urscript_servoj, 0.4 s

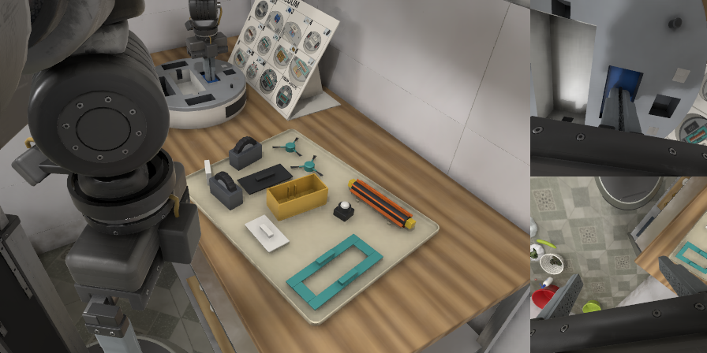R joints 106 25 -98 143 -77 8 -152, 349 -167 336, 0 0 -100, 0 100 0, 110. L joints 77 95 -142 73 -26 17 23, 131 769 74, 1 -1 -100, 82 57 0, 3. Torso joints 884. Base. Camera 478 -370 668, -12 76 -64, 99 16 0
servoj([1.8584, 0.4329, -1.7081, 2.5018, -1.3510, 0.1416, -2.6455]) # right
rq_move(0) # right
servoj([1.3378, 1.6533, -2.4755, 1.2688, -0.4474, 0.3025, 0.4009]) # left
rq_move(247) # left
set_torso([0.884])
set_base([0.000, 0.000, 0.0000])

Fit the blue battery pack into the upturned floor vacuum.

servoj([1.8574, 0.4335, -1.7085, 2.5021, -1.3511, 0.1403, -2.6460]) # right
servoj([1.3334, 1.6470, -2.4877, 1.2688, -0.4308, 0.3030, 0.4116]) # left
rq_move(255) # left
set_base([0.000, 0.000, 0.0005])
